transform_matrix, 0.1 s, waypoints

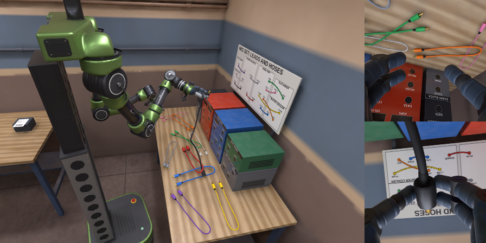R 645 -72 537, 89 -24 -39, 26 96 0, 19, tips 0 -18 145, 12 18 146, -12 18 146. L 489 300 272, 47 0 -88, 0 100 0, 45, tips 0 32 146, 12 -31 146, -12 -31 146. Base. Camera 28 -953 1061, 39 73 -56, 90 -44 4
right matrix: -0.377 0.265 0.887 0.645 0.104 0.964 -0.243 -0.072 -0.920 0.000 -0.391 0.537; gripper: 0.019; thumb: 0.000 -0.018 0.145; index: 0.012 0.018 0.146; middle: -0.012 0.018 0.146
left matrix: -0.881 -0.004 0.472 0.489 -0.005 1.000 0.000 0.300 -0.472 -0.002 -0.882 0.272; gripper: 0.045; thumb: 0.000 0.032 0.146; index: 0.012 -0.031 0.146; middle: -0.012 -0.031 0.146
base: 0.000 0.000 0.000

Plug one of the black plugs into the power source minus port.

right matrix: -0.276 0.253 0.927 0.660 0.073 0.967 -0.242 -0.059 -0.958 0.001 -0.285 0.580; gripper: 0.004; thumb: 0.000 0.006 0.134; index: 0.012 -0.004 0.136; middle: -0.012 -0.003 0.137
left matrix: -0.881 -0.004 0.472 0.490 -0.005 1.000 0.000 0.299 -0.472 -0.002 -0.881 0.272; gripper: 0.046; index: 0.012 -0.031 0.147; middle: -0.012 -0.031 0.147
